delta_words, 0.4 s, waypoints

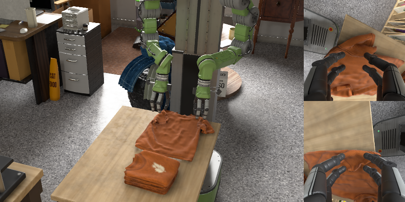R 47 964 1581, -7 97 -23, 50 23 84, 44, tips 18 -30 147, 18 30 147, -18 30 147, -18 -30 147. L 245 962 1520, -8 97 -23, 3 -23 -97, 45, tips 18 30 147, 18 -30 147, -18 -31 147, -18 30 147. Base. Camera 1024, 0 50 86, 100 -1 0

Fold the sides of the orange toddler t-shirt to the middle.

R left 1 near 17 tipaway 4 cw 16 tipright 3 close 2t500501500i500499500m500499500r500501500 L right 18 down 2 near 17 tipaway 4 ccw 28 tipleft 2 close 1t500499500i500501500m500501500r500499500
